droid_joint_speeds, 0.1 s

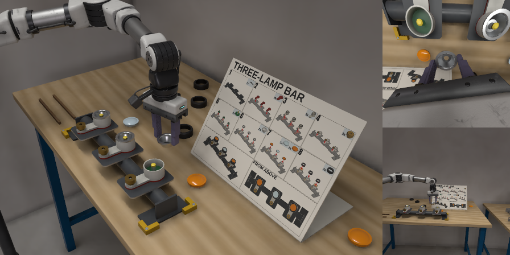R joints 19 98 96 81 81 85 66, 542 -510 116, -1 -1 -100, -25 97 -1, 50. Torso joints 683. Base. Camera 72 -1262 711, 50 68 -54, 80 -59 -1

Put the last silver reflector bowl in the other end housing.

[0.30, 0.13, -0.10, -0.15, -0.11, 0.15, -0.17, 0.63, 0.000, 0.000, 0.000, 0.00]
